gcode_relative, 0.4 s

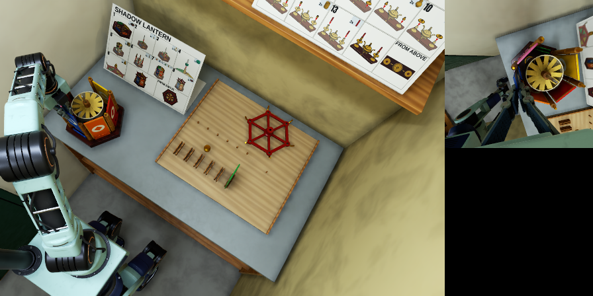R 363 348 219, -1 -1 -100, 100 -2 -1, 4. Base. Camera 156 -275 1321, 34 9 -93, 53 -84 12

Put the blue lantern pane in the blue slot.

G91 G1 X0.6 Y-0.2 Z-29.0 A-0.2 B0.2 C0.1 S0.0
